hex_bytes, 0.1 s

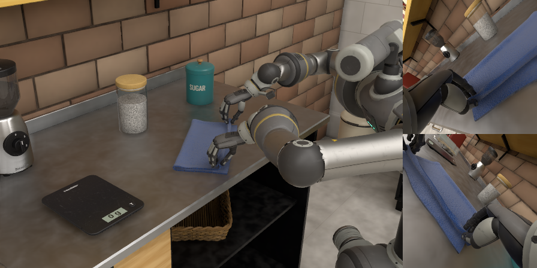R 100 668 1443, -20 98 -4, -96 -21 -20, 6, tips 14 30 103, 18 49 107, 4 49 106, -12 51 104, -26 53 94. L 56 668 1165, -22 98 3, 96 22 -15, 7, tips 13 -30 104, 18 -48 106, 4 -51 106, -12 -53 105, -26 -52 94. Camera 1093, 0 45 89, 100 -1 0

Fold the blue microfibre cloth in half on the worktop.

8087F67F58267FD8006A280B7F38027F77FA7EE80180F7F88118038017EF8118018018148027DC8177FB6E28058157EE7F17FE7E97FC7F67EC8008008007F180A7FD
